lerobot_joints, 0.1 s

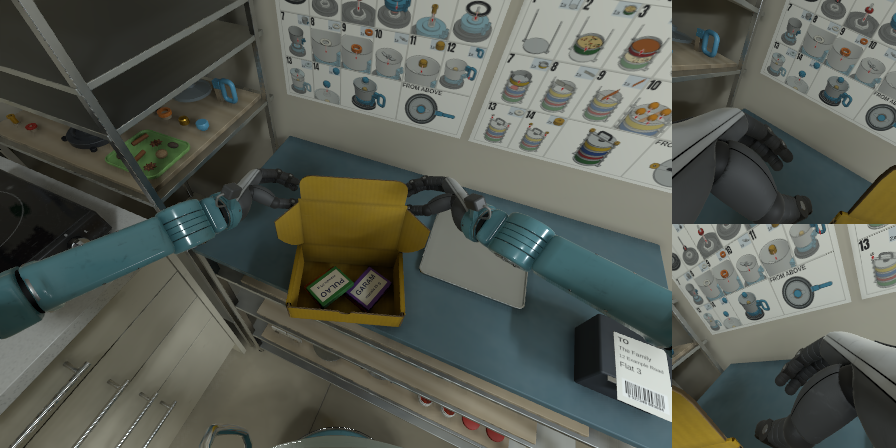R joints 34 46 -55 100 14 -20 116, 545 -139 154, 30 85 -44, 93 -36 -6, 42, tips 15 19 125, 21 75 125, 4 75 125. L joints 46 41 -68 93 12 -18 122, 561 82 155, 22 -87 -44, -96 -26 5, 41, tips 15 -19 124, 21 -75 125, 4 -76 125. Torso joints 391. Base. Head 0 52. Camera 118 0 620, 61 0 -79, 0 -100 0
{"right_j1.pos": 33.7, "right_j2.pos": 46.5, "right_j3.pos": -54.5, "right_j4.pos": 99.9, "right_j5.pos": 14.2, "right_j6.pos": -20.2, "right_j7.pos": 116.0, "right_grip.pos": 43, "right_thumb_x.pos": 15.2, "right_thumb_y.pos": 18.5, "right_thumb_z.pos": 124.7, "right_index_x.pos": 20.9, "right_index_y.pos": 75.2, "right_index_z.pos": 125.3, "right_middle_x.pos": 4.1, "right_middle_y.pos": 75.3, "right_middle_z.pos": 125.1, "left_j1.pos": 46.1, "left_j2.pos": 41.0, "left_j3.pos": -68.1, "left_j4.pos": 93.2, "left_j5.pos": 12.2, "left_j6.pos": -17.6, "left_j7.pos": 122.2, "left_grip.pos": 43, "left_thumb_x.pos": 14.9, "left_thumb_y.pos": -19.0, "left_thumb_z.pos": 124.3, "left_index_x.pos": 20.9, "left_index_y.pos": -75.0, "left_index_z.pos": 125.5, "left_middle_x.pos": 4.2, "left_middle_y.pos": -75.5, "left_middle_z.pos": 125.1, "t1.pos": 390.6, "forward.pos": 0.0, "left.pos": 0.0, "turn_left.pos": 0.0, "pan.pos": 0.0, "tilt.pos": 52.0}

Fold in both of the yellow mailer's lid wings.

{"right_j1.pos": 28.4, "right_j2.pos": 50.7, "right_j3.pos": -50.2, "right_j4.pos": 102.4, "right_j5.pos": 12.6, "right_j6.pos": -17.5, "right_j7.pos": 117.0, "right_grip.pos": 44, "right_thumb_x.pos": 15.3, "right_thumb_y.pos": 17.7, "right_thumb_z.pos": 124.7, "right_index_x.pos": 20.8, "right_index_y.pos": 75.6, "right_index_z.pos": 125.3, "right_middle_x.pos": 4.1, "right_middle_y.pos": 75.7, "right_middle_z.pos": 125.0, "left_j1.pos": 45.6, "left_j2.pos": 45.4, "left_j3.pos": -68.4, "left_j4.pos": 93.9, "left_j5.pos": 13.5, "left_j6.pos": -12.8, "left_j7.pos": 121.3, "left_grip.pos": 44, "left_thumb_x.pos": 15.0, "left_thumb_y.pos": -18.4, "left_thumb_z.pos": 124.3, "left_index_x.pos": 20.9, "left_index_y.pos": -75.3, "left_index_z.pos": 125.5, "left_middle_x.pos": 4.2, "left_middle_y.pos": -75.8, "left_middle_z.pos": 125.0, "t1.pos": 390.6, "forward.pos": -0.1, "left.pos": 0.1, "turn_left.pos": 0.0, "pan.pos": 0.1, "tilt.pos": 52.0}
